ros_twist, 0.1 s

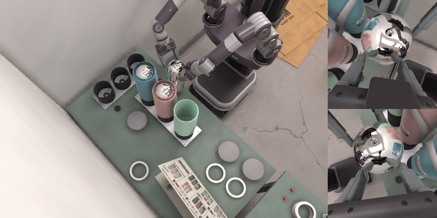R 470 -140 269, 10 49 -86, 98 -20 0, 73. L 468 -35 267, 11 -48 -87, -97 -22 0, 72. Base. Camera 996 411 1574, -22 -27 -94, -71 70 -4

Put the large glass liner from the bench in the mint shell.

right_twist: {linear: {x: 0.001, y: 0.023, z: 0.001}, angular: {x: 0.00, y: 0.00, z: 0.00}}
right_gripper: {position: 0.073}
left_twist: {linear: {x: 0.000, y: -0.025, z: 0.001}, angular: {x: 0.00, y: 0.00, z: 0.00}}
left_gripper: {position: 0.072}
cmd_vel: {linear: {x: 0.000, y: 0.000}, angular: {z: 0.00}}
